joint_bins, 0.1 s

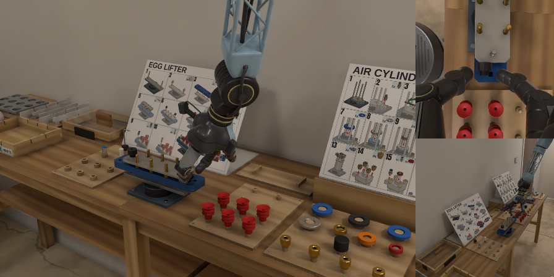R joints 48 80 24 101 2 15 -39, 586 -129 887, 8 46 -88, 100 -9 5, 35, tips 0 -30 176, 30 124 157, 0 28 178, -30 122 159. Torso joints 868. Base. Camera -279 -722 1381, 79 50 -36, 53 -85 -1

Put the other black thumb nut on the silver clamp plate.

116 123 121 133 130 118 134 58 128 128 128 128 128 128 128 128 128 128 128 128 128 128 128 128
